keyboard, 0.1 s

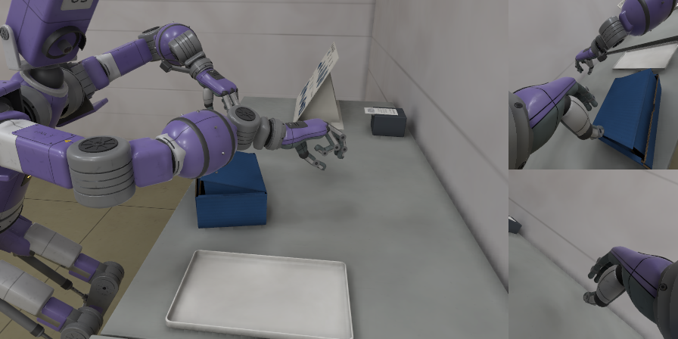R 168 363 863, 60 79 13, 77 -62 17, 29, tips 15 25 124, 23 69 125, 6 69 126, -10 40 66. L -76 342 1042, 14 98 -11, -79 18 59, 41, tips 15 -19 124, 24 -75 125, 6 -75 125, -10 -40 66. Base. Camera 1300, 0 41 91, 100 -1 0

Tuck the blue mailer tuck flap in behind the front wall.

L> a12 f6 s17 i2 j3 x1
